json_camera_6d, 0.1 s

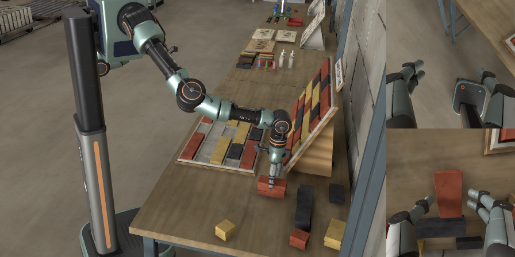R 294 184 1479, -1 88 48, 33 -45 83, 65, tips 0 -41 145, 12 41 146, -12 40 146. L -110 -297 2176, 30 66 69, 55 47 -69, 102, tips 0 60 146, 12 -59 147, -12 -59 147. Base. Camera 1791, 0 -88 -48
{"right": {"position": [0.294, 0.184, 1.479], "rotation": [-0.944, -0.168, 0.283, 0.329, -0.449, 0.830], "gripper": 0.065, "thumb": [0.000, -0.041, 0.145], "index": [0.012, 0.041, 0.146], "middle": [-0.012, 0.040, 0.146]}, "left": {"position": [-0.110, -0.297, 2.176], "rotation": [0.781, -0.584, 0.222, 0.549, 0.473, -0.689], "gripper": 0.102, "thumb": [0.000, 0.060, 0.146], "index": [0.012, -0.059, 0.147], "middle": [-0.012, -0.059, 0.147]}, "base": [0.000, 0.000, 0.000]}

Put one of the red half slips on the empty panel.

{"right": {"position": [0.293, 0.190, 1.482], "rotation": [-0.944, -0.167, 0.284, 0.329, -0.449, 0.830], "gripper": 0.065, "thumb": [0.000, -0.042, 0.145], "index": [0.012, 0.041, 0.146], "middle": [-0.012, 0.040, 0.146]}, "left": {"position": [-0.110, -0.297, 2.175], "rotation": [0.780, -0.585, 0.222, 0.549, 0.472, -0.690], "gripper": 0.102, "thumb": [0.000, 0.059, 0.145], "index": [0.012, -0.059, 0.147], "middle": [-0.012, -0.059, 0.147]}, "base": [0.000, 0.000, 0.000]}
